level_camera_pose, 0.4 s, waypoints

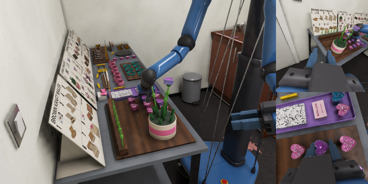R -2 621 1069, -13 84 53, 97 0 24, 42. L 277 403 517, -88 34 33, 35 0 94, 30. Base. Camera 660, -3 48 88, 100 6 0
R499655517487584553597500524042 L569601379412534533535500594030 B500500500

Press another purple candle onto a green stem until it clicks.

R499651517487584553597500524032 L569601379412534533536500593030
